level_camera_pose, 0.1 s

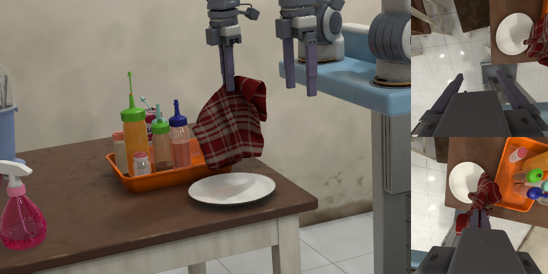R 26 323 1543, 0 100 1, -47 -1 88, 4. L 163 289 1318, 0 100 0, -33 0 94, 80. Camera 1316, -2 28 96, 100 8 0
R507581636500600501453499588004 L541572579500600500467500594080

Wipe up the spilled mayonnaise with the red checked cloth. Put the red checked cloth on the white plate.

R504581621500600500447500585000
